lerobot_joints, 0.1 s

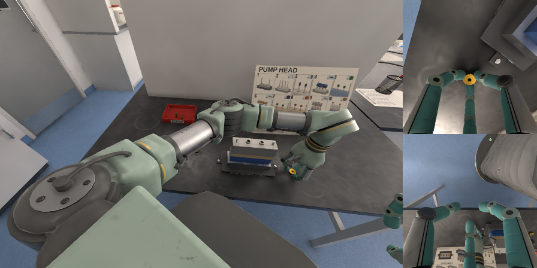R joints 94 45 -59 134 -121 145 126, 326 -205 1032, 0 0 -100, 0 100 0, 41, tips 0 -29 146, 24 14 146, -24 14 146. L joints 79 1 -81 72 -143 117 125, 526 -61 834, 0 0 -100, -7 100 0, 19, tips 0 17 146, 16 -9 146, -15 -8 146. Torso joints 296. Base. Head 37 46. Camera 90 47 1333, 56 42 -72, 60 -80 0
{"right_j1.pos": 94.2, "right_j2.pos": 45.4, "right_j3.pos": -59.4, "right_j4.pos": 133.7, "right_j5.pos": -121.3, "right_j6.pos": 145.1, "right_j7.pos": 126.2, "right_grip.pos": 29, "right_thumb_x.pos": 0.0, "right_thumb_y.pos": -28.7, "right_thumb_z.pos": 146.2, "right_index_x.pos": 24.3, "right_index_y.pos": 14.0, "right_index_z.pos": 146.4, "right_middle_x.pos": -24.3, "right_middle_y.pos": 14.0, "right_middle_z.pos": 146.4, "left_j1.pos": 78.8, "left_j2.pos": 0.6, "left_j3.pos": -80.6, "left_j4.pos": 72.2, "left_j5.pos": -143.0, "left_j6.pos": 117.1, "left_j7.pos": 124.8, "left_grip.pos": 14, "left_thumb_x.pos": 0.0, "left_thumb_y.pos": 17.3, "left_thumb_z.pos": 146.1, "left_index_x.pos": 16.1, "left_index_y.pos": -8.9, "left_index_z.pos": 146.0, "left_middle_x.pos": -15.0, "left_middle_y.pos": -8.5, "left_middle_z.pos": 146.0, "t1.pos": 296.4, "forward.pos": 0.0, "left.pos": 0.0, "turn_left.pos": 0.0, "pan.pos": 36.8, "tilt.pos": 45.8}

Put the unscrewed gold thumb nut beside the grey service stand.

{"right_j1.pos": 94.2, "right_j2.pos": 45.4, "right_j3.pos": -59.5, "right_j4.pos": 133.6, "right_j5.pos": -121.4, "right_j6.pos": 145.2, "right_j7.pos": 126.2, "right_grip.pos": 29, "right_thumb_x.pos": 0.0, "right_thumb_y.pos": -28.9, "right_thumb_z.pos": 146.2, "right_index_x.pos": 24.5, "right_index_y.pos": 14.2, "right_index_z.pos": 146.5, "right_middle_x.pos": -24.5, "right_middle_y.pos": 14.2, "right_middle_z.pos": 146.5, "left_j1.pos": 78.6, "left_j2.pos": 0.7, "left_j3.pos": -80.6, "left_j4.pos": 72.3, "left_j5.pos": -143.0, "left_j6.pos": 117.0, "left_j7.pos": 124.9, "left_grip.pos": 17, "left_thumb_x.pos": 0.0, "left_thumb_y.pos": 20.1, "left_thumb_z.pos": 146.1, "left_index_x.pos": 18.8, "left_index_y.pos": -10.4, "left_index_z.pos": 146.1, "left_middle_x.pos": -17.7, "left_middle_y.pos": -10.0, "left_middle_z.pos": 146.0, "t1.pos": 296.3, "forward.pos": 0.1, "left.pos": 0.0, "turn_left.pos": 0.0, "pan.pos": 36.7, "tilt.pos": 45.8}
